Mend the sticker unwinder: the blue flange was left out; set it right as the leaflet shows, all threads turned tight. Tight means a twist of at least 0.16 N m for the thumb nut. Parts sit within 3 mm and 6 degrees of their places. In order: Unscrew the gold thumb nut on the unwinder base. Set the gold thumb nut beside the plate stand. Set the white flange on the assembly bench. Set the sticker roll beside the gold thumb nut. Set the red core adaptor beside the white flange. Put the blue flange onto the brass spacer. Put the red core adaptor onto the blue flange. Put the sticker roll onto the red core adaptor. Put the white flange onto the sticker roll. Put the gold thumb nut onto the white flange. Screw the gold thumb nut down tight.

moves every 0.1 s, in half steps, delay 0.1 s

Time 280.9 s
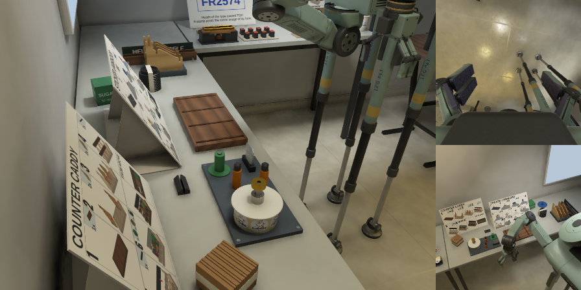C533 R610584479500600500455500589120e537552525

hold
B504501498
B513503494
B526506487
B539510481
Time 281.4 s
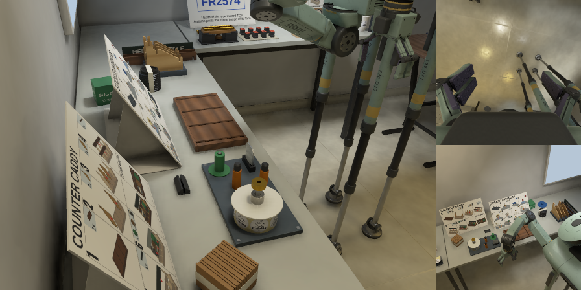C533 R606583478500600500456500590120e535552524

B550512476
B558514472
B563514470
B563514469
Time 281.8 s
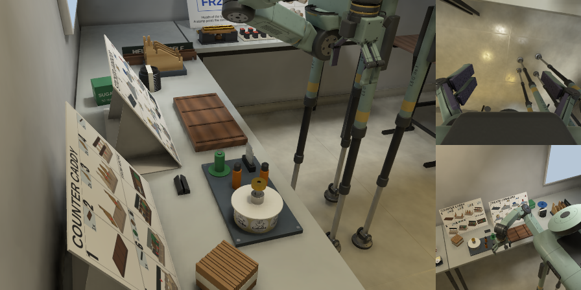C533 R580584467500600500462500593120e515552519

B560514471
B556513472
B547511477
B538509481
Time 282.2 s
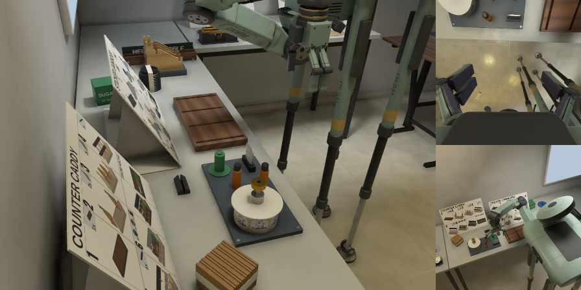C533 R550584458500600500470500595120e489552515

B526507487
B513503494
hold
hold
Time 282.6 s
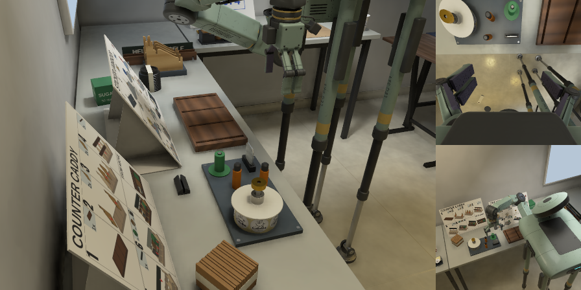C533 R538584455500600500473500596120e476552514

hold
hold
hold
hold
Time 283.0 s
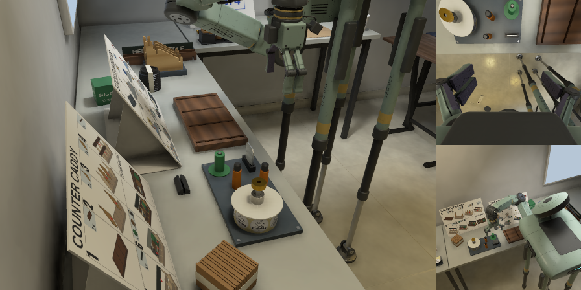C533 R538584455500600500473500596120e476552514

R497504489500508500460
R492508476500518500460
R487512464500526500460
R485514454500532500460
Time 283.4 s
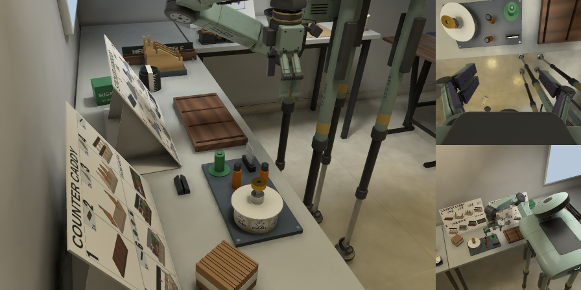C533 R537585452500600500482500598110e477551514

R484516450500536500460
R482516448499538501460
R482516448497538500460
R484516450497538500465
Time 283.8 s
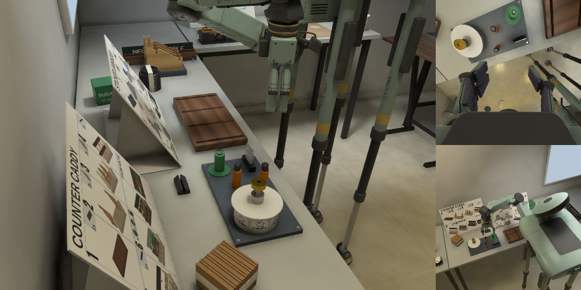C533 R534588441500600501508500600074e479549510

R484516450500538500500
R482516448500536500500
R484516450499536501500e509514470
R484516450499536501500e506526464
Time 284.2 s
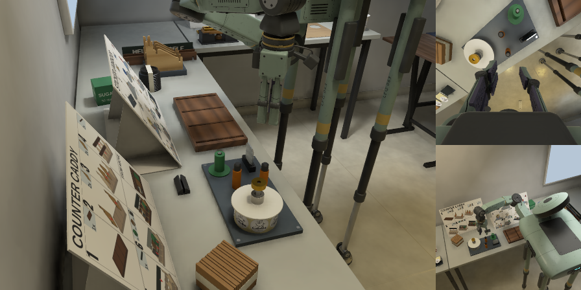C533 R530591430500600501535499594044e482548505

R485518448497536500500e509520467
R484518447497538500500e513510471
R484516450499538501500
R482516448500538500500
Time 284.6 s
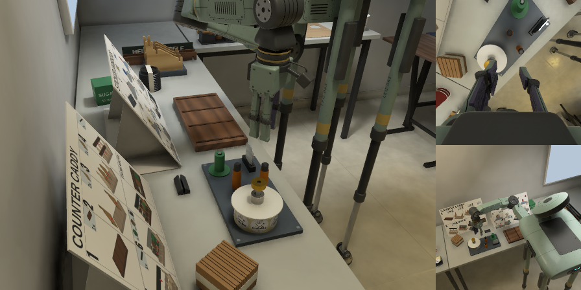C533 R526595420500600500559500580044e484552498

R484516453500534500500
R485518454499530501500
R485524451497518500500
R485530451
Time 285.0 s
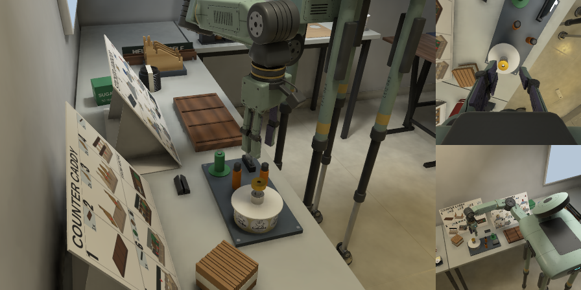C533 R523599409500600501577500564044e488553492

R489534465
R494532483499500501500
R497520494
R500508500
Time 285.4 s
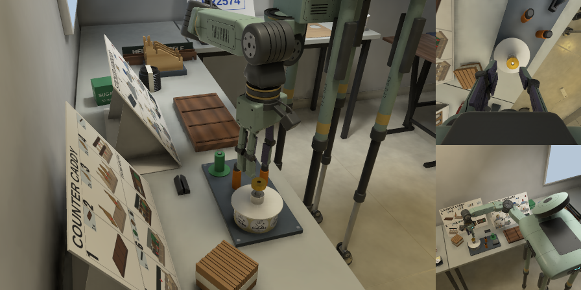C533 R521606403500600500578500563044e490558487

hold
R500500500
hold
hold
R506512503
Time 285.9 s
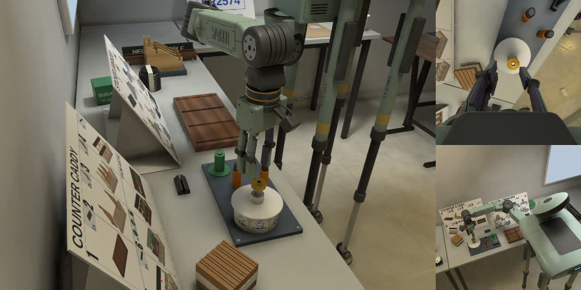C533 R521606403500600500578500563044e490558487

R510524507
R512534508
R510538507
R507544504
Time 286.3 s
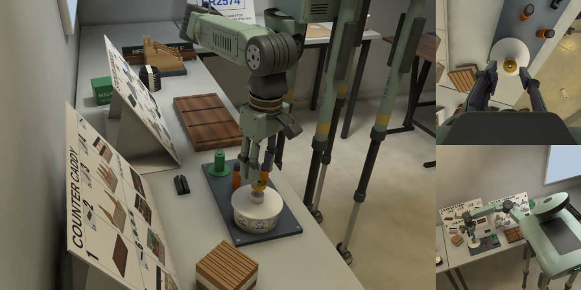C533 R523611404500600500578500563044e489560487

R504546501500500500476
R501532501
R500514500
hold
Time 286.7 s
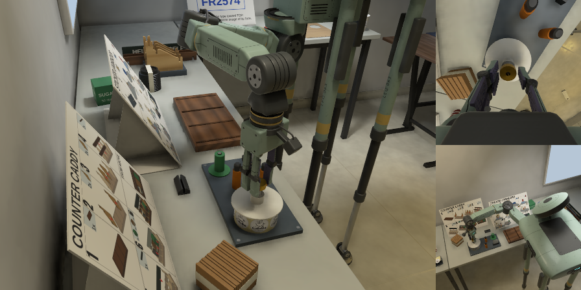C533 R524619404500600500578500563035e488563487

hold
hold
hold
R500500500500478500500
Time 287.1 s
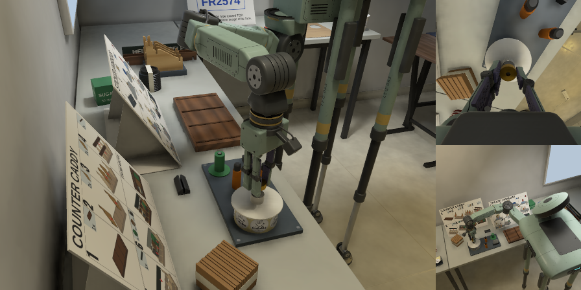C533 R524619404500600500578500563030e488563487

R500500500500450500500
R500500500500422500500
R500500500500404500500
R500500500500394500500
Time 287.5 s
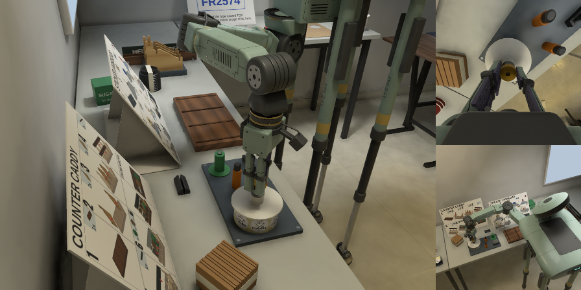C533 R524619404500600500547500588030e487565487

R500500500500392500500
R500500500500394500500
R501500499500394500500
R501500499500392500500
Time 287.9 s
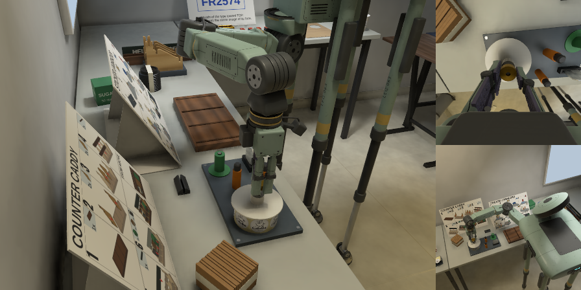C533 R524619404500600500471500596030e486568486

R501500499500394500500
R501500499500394500500
R501500499500396500500
R501500499500392500500
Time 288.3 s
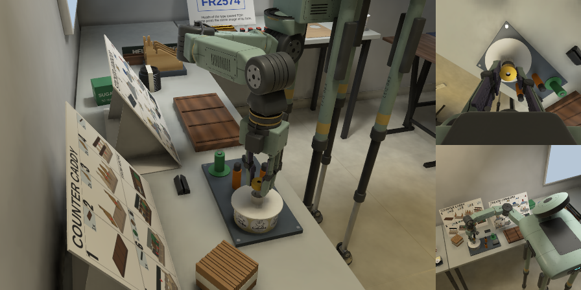C533 R524619404500600500412500548030e486571486

R501500499500396500500
R501500499500412500500
R501500499500436500500
R501500499500466500500
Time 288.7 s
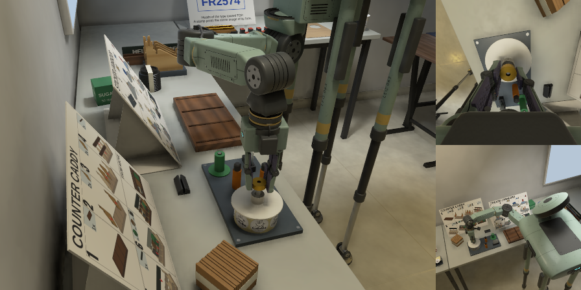C533 R524619404500600500402500482030e486573485

hold
R500500500500498500500
hold
R501500499500502500510
R503500500500516500508
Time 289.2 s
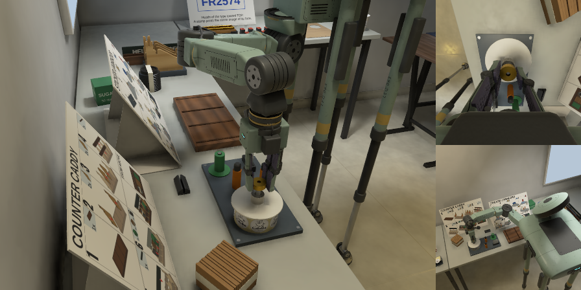C533 R524619404500600500404500472030e486574485

R501498501500536500500
R499500501500568500500
R497500500500596500500
R500500500500610500500
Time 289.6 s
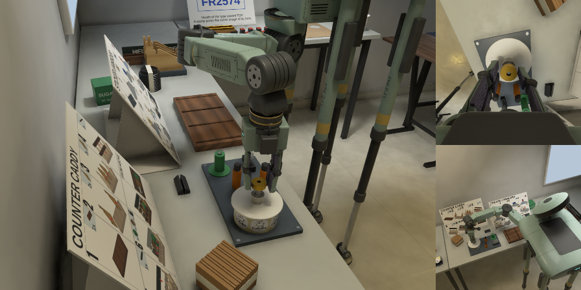C533 R524619404500600500400500499038e486573485

R500500500500614500500
R500500500500614500500
R500500500500614500500
R500500500500614500500
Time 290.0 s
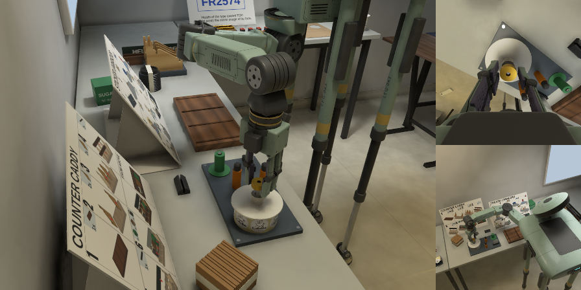C533 R524619404500600500431500572038e486570486

R500500500500614500500
R500498500500614500500
R500500500500616500500
R500500500499614499500
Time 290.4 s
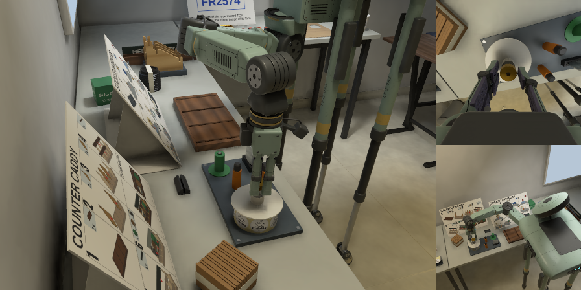C533 R524619404500600500507500600038e487566486

R500500500499612499500
R500500500500614500500
R500500500500612500500
R500498500500616500500
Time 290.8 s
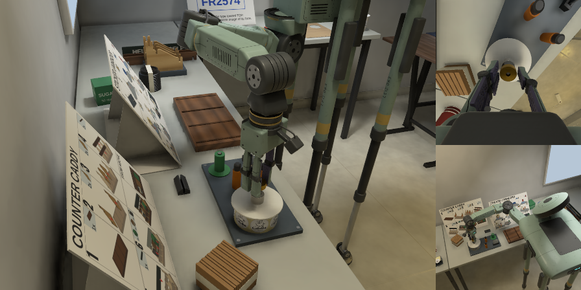C533 R524619404500600500578500563038e488563487

R500500500500614500500
R500500500500614500500
R500500500500614500500e497506500
R500500500500616500500
